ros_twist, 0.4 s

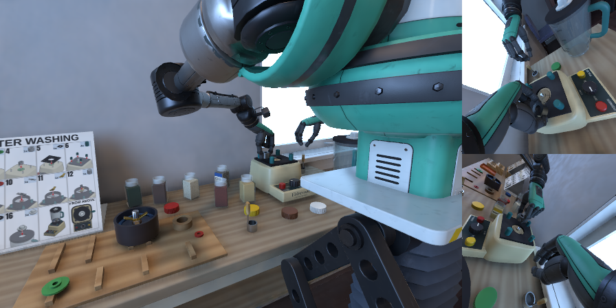R 540 -271 150, 12 24 -96, 42 87 26, 10, tips 15 35 124, 21 59 125, 4 60 125, -12 60 122, -27 62 109. L 520 -67 129, 0 0 -100, -26 97 0, 12, tips 15 -29 124, 16 -67 125, 7 -45 62, -10 -43 56, -22 -42 51. Base. Camera -214 372 343, 90 -36 -24, -38 -92 -3

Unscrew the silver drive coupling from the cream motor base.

right_twist: {linear: {x: 0.000, y: 0.000, z: 0.000}, angular: {x: 0.00, y: 0.00, z: 0.00}}
right_gripper: {position: 0.010}
right_thumb: {thumb_x: 0.000, thumb_y: 0.000, thumb_z: 0.000}
right_index: {index_x: 0.000, index_y: 0.000, index_z: 0.000}
right_middle: {middle_x: 0.000, middle_y: 0.000, middle_z: 0.000}
right_ring: {ring_x: 0.000, ring_y: 0.000, ring_z: 0.000}
right_little: {little_x: 0.000, little_y: 0.000, little_z: 0.000}
left_twist: {linear: {x: 0.000, y: 0.000, z: -0.009}, angular: {x: 0.01, y: 0.00, z: -0.03}}
left_gripper: {position: 0.000}
left_thumb: {thumb_x: 0.000, thumb_y: 0.000, thumb_z: 0.000}
left_index: {index_x: 0.000, index_y: 0.000, index_z: 0.000}
left_middle: {middle_x: 0.000, middle_y: 0.000, middle_z: 0.000}
left_ring: {ring_x: 0.000, ring_y: 0.000, ring_z: 0.000}
left_little: {little_x: 0.000, little_y: 0.000, little_z: 0.000}
cmd_vel: {linear: {x: 0.000, y: 0.000}, angular: {z: 0.000}}
